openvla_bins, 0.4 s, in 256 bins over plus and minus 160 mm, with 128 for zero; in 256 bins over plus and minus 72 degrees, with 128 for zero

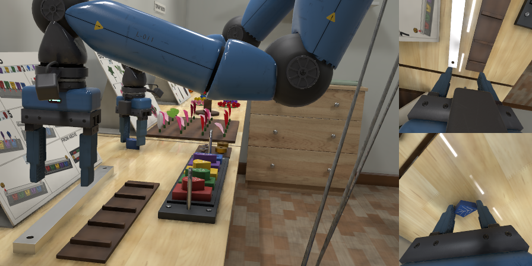R -191 19 1282, -5 98 19, 82 15 -55, 51. L -194 58 632, -6 98 19, 99 7 -8, 62. Camera 1016, 5 -98 -19

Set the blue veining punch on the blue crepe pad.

131 111 123 128 128 128 128 128 128 128 128 128 128 167
